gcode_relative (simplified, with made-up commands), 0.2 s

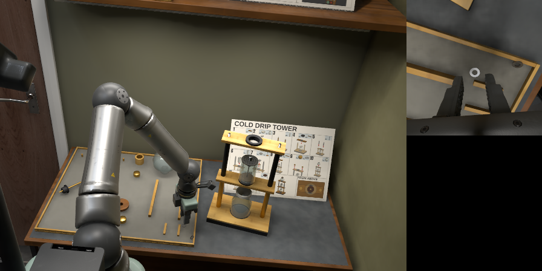R 426 -193 833, 0 0 -100, -93 -38 0, 28. Base. Camera -553 -210 1910, 81 -2 -59, 4 -100 8

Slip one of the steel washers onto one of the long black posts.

G91 G1 X0.1 Y-0.5 Z-9.6 A0.0 B0.0 C0.0 S24.9
